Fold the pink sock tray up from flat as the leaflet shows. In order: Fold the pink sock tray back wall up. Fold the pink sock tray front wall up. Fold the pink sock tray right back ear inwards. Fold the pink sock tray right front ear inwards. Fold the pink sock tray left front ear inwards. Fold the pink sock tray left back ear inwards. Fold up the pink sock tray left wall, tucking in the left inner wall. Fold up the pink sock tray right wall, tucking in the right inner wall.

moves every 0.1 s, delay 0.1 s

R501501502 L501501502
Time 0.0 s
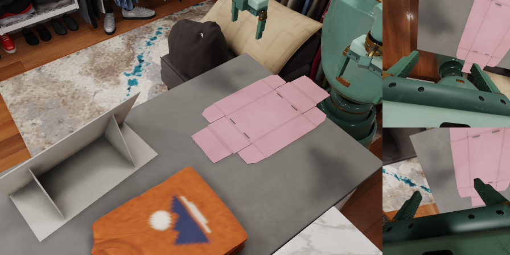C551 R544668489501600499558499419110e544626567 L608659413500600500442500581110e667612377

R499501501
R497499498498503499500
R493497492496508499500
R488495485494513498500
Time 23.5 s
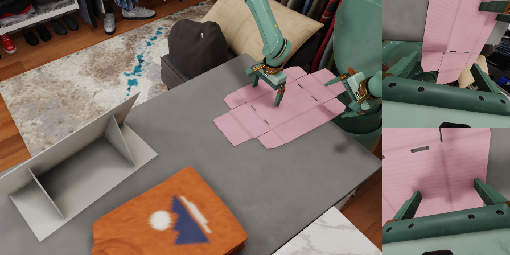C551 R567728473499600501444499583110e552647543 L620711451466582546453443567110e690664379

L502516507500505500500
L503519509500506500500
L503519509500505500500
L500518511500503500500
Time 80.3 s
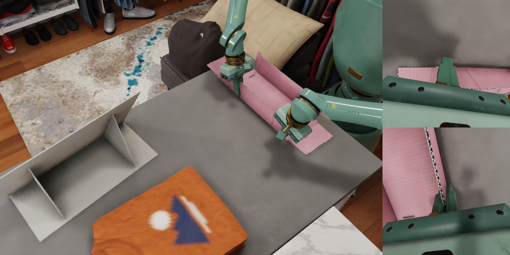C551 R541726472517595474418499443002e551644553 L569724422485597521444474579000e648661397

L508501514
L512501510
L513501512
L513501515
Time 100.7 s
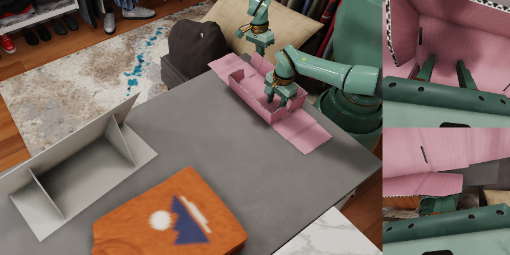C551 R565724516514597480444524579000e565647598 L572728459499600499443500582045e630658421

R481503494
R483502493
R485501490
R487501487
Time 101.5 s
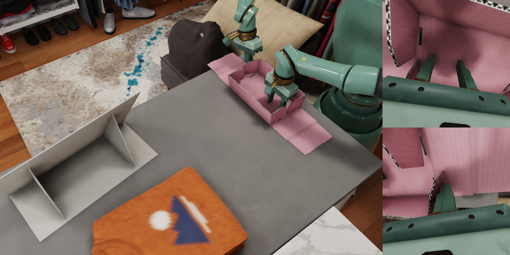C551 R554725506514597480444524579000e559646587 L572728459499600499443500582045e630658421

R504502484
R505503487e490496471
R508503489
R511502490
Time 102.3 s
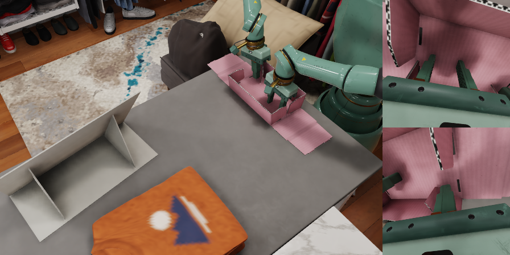C551 R561725494514597480444524579000e555646576 L572728459499600499443500582045e630658421

R507502501
R504502501
R503502501
hold
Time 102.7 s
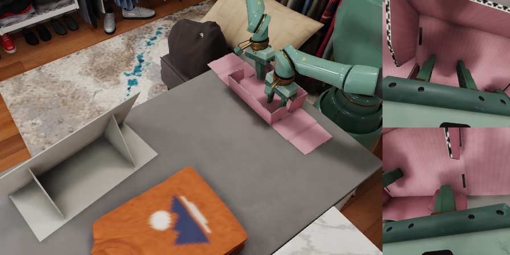C551 R564726494514597480444524579000e555646576 L572728459499600499443500582045e630658421

hold
hold
hold
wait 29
R492502503
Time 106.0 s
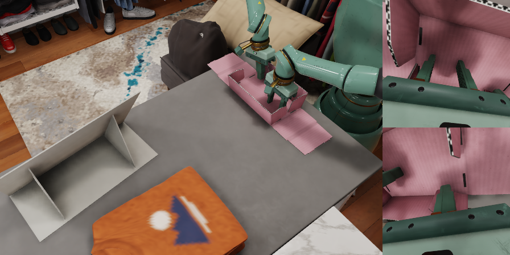C551 R564726494514597480444524579000e555646576 L572728459499600499443500582045e630658421

R485502505
R481500508
R481499512
R483499516
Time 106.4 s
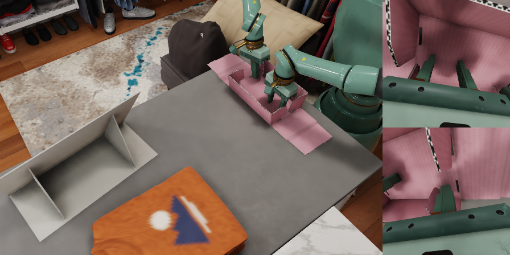C551 R559725496514597480444525579000e555646577 L572728459499600499443500582045e630658421

R486500519
R490500522
R491500524
R489499521498500498500
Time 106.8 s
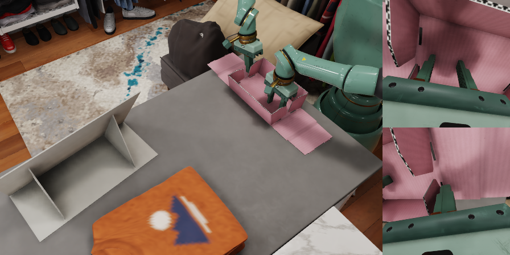C551 R554725503514597480444525579000e557646583 L572728459499600499443500582045e630658421

R486497516495500496500
R484495515492500495500
R482494517491500494500
R479494518489500492500
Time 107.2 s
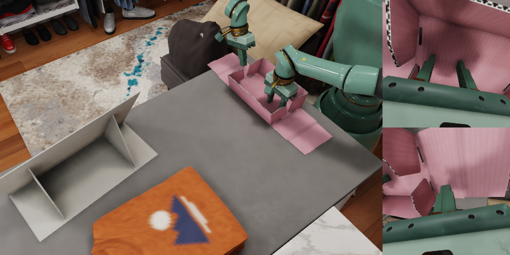C551 R548723510519594472445534577000e561647591 L572728459499600499443500582045e630658421

R478496519488500491500
R477498520487500491500
R477500521487500490500
R477501520486500490500
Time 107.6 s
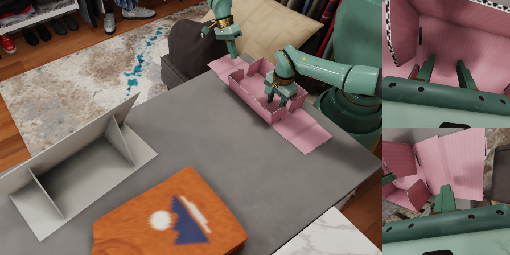C551 R539721518530585456451553569000e565649597 L572728459499600499443500582045e630658421

R478502519486500490500
R480505517486500490500
R482507516486500490500
R484509514487500491500
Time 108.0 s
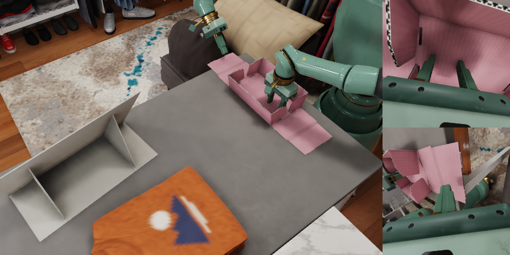C551 R531721525542569441461573557000e564653595 L572728459499600499443500582045e630658421

R485510513487500491500
R486512512489500492500
R486512511490500493500
R488512509492500495500
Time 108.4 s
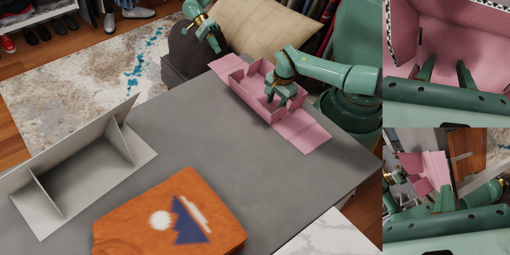C551 R526724529548554431470584544000e560661585 L572728459499600499443500582045e630658421

R491510507494500496500
R494507505
R495504503499500499500
R496503502
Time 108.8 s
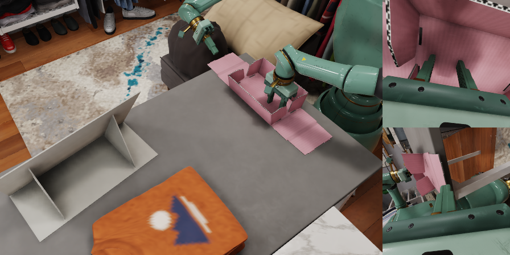C551 R523727531551544426475590537000e558670575 L572728459499600499443500582045e630658421

hold
hold
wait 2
R495504501
hold
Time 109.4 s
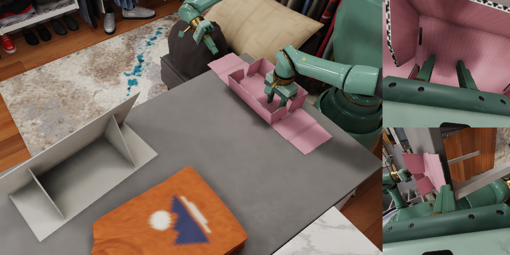C551 R523727531551544426475590536000e558671574 L572728459499600499443500582045e630658421

hold
hold
R499513499
R501522495
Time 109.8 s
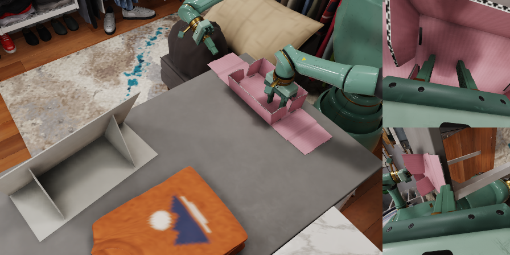C551 R523727531551544426475590536000e558671574 L572728459499600499443500582045e630658421

R504522490
R506515488
R506511487
R506508489
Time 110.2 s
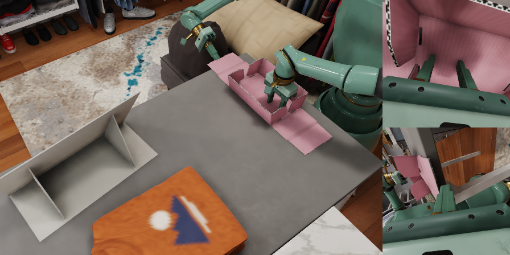C551 R526734527551544426475590536000e559674573 L572728459499600499443500582045e630658421

R504500493e497487505
R501491498499500500500
R500486500
R500486500
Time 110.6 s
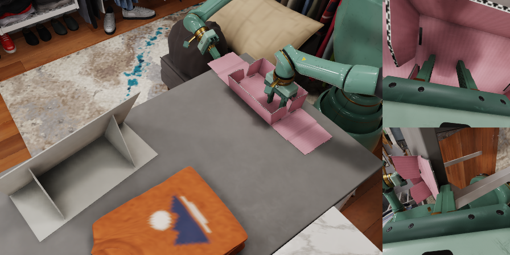C551 R528734523551544426475590536000e559670576 L572728459499600500443500582045e630657421

R500484497
R502484495
R506486492
R509488488
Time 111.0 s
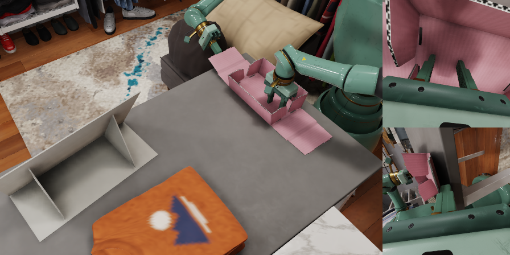C551 R530726521551544426475590536000e560665582 L572728459499600499443500582045e630657421

R512490483
R516492476500499499500
R519494472
R520495473
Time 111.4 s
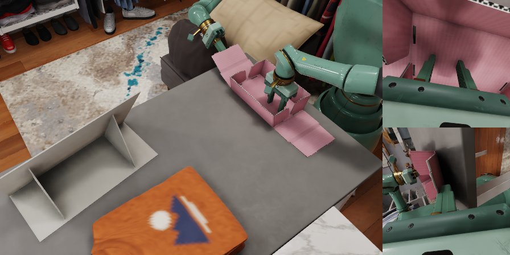C551 R533721517551544426475590536000e561660587 L573728459499600499443500582044e630657421

R496502505500500500500 L499501500500500500503
R489506515 L500501499500500500503
L499501500499500500497
R500502501 L500501501
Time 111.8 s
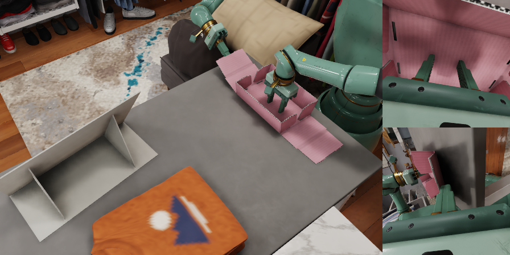C551 R535720514551545426475590537000e561660588 L573728459499600500443500582048e630657421

hold
hold
L501498501
L502496499
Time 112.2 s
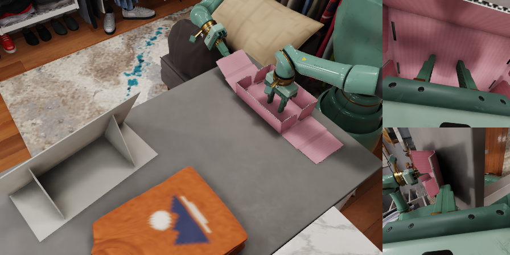C551 R535720514551544426475590536000e561660588 L573728459499600499443500582045e630657421

L507497491
L513499483
L515500480500501500500
L514499482
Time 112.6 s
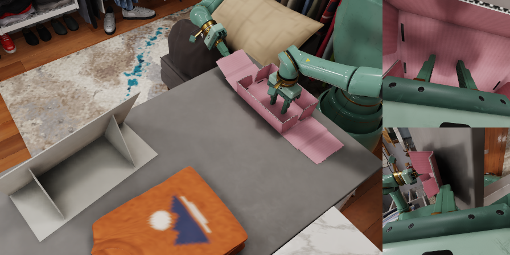C551 R535720514551544426475590536000e561660588 L575727455499600499443500582045e632656416

L509502489
L504506496
L501509500
R500501501499500499500 L500508501
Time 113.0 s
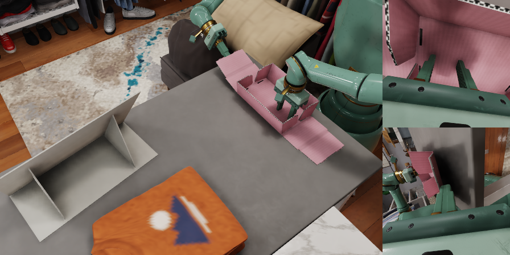C551 R535720514551544426475590536000e561660588 L579728450499600499444500583045e636656410

R503500500495501497500 L500506501
R506499498491501494500
R507497496489501493500
R507494492490500493500
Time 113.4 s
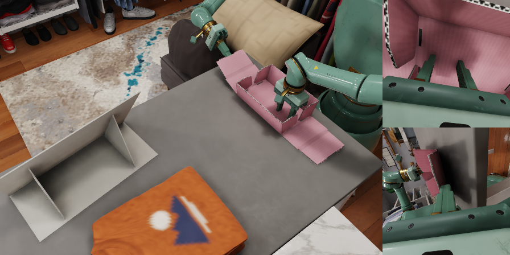C551 R536719513551540424478592533000e561662588 L579728450499600499444500583045e636656411

R507492490494500495500
R508491488497500498500
R509490486
R510491484
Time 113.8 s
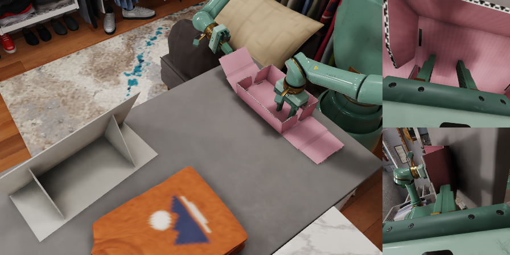C551 R540715509554526420486596522000e562663588 L579728450499600499444500583045e636656411

R512495482502500501500
R512499483503500502500
R508500489
hold
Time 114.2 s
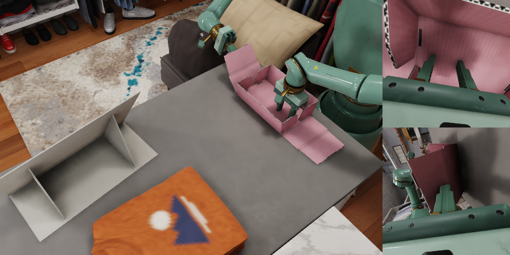C551 R545712501553529420484596524000e562661589 L579728450499600499444500583045e636656411

hold
hold
hold
R501507498502500501500
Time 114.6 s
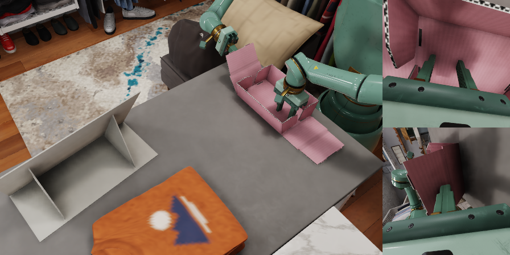C551 R546712500553529421484596524000e562661589 L579728450499600499444500583045e636656411

R503511495503500502500
R505513493504500503500e494497489
R506512493504500503500
R506511492504500503500
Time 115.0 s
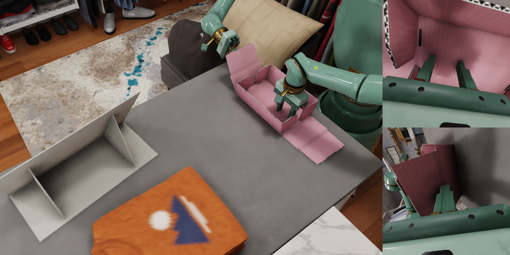C551 R547716498552534422481594529000e562661588 L579728450499600499444500583045e636656411

R505511493504500503500
R506509492504500503500
R506506491504500503500
R506504490505500503500
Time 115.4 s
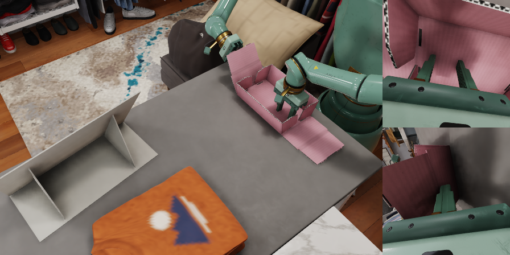C551 R549719495551541424477591534000e561660587 L579728450499600499444500583045e636656411

R506502491506500504500
R505501492506500504500
R505501494506500504500
R503501495505500503500
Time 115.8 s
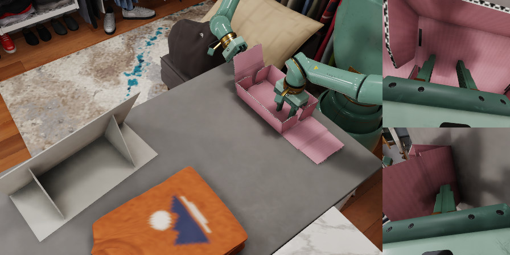C551 R552719491548550428472587541000e560658587 L579728450499600499444500583045e636656411

R502501497504500503500
hold
R500501500
hold
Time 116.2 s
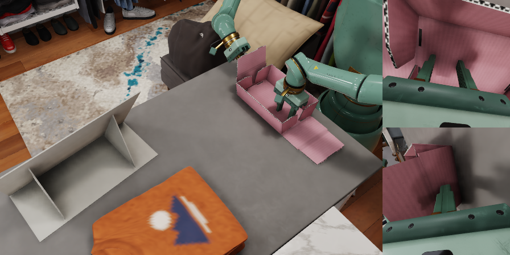C551 R553719489546555430469584545000e560656586 L579728450499600499444500583045e636656411

hold
R501498500497500497514
R501495500494500495520
R501494499492500494500
R501494499492500495511
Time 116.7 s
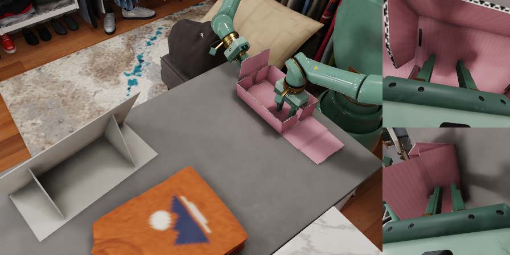C551 R553717489548550428472586542020e560657586 L579728450499600499444500583045e636656411

R501493498493500496500
R502493498495500497511
R503492496497500498500
R504493495499500499509
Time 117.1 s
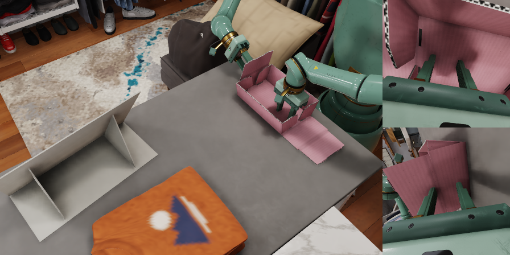C551 R554714488551540424478592533041e560659587 L579728450499600499444500583045e636656410

R504494494503500502500
R504497494508500505500
R504499495512500508500
R504501496514499509500
